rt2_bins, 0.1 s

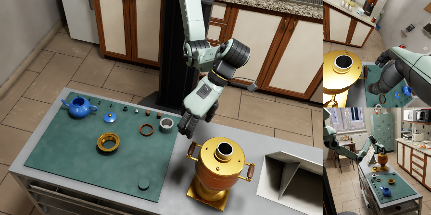R 682 255 309, 1 0 -100, 85 -52 1, 76, tips 19 9 149, 30 103 150, 8 103 150, -13 49 79. Base. Camera 1274 299 1093, -61 -18 -77, -33 94 4

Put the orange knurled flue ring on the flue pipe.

0 122 118 122 129 129 138 87 128 128 128 128 128 128 128 128 128 128 128 128 128 128 128
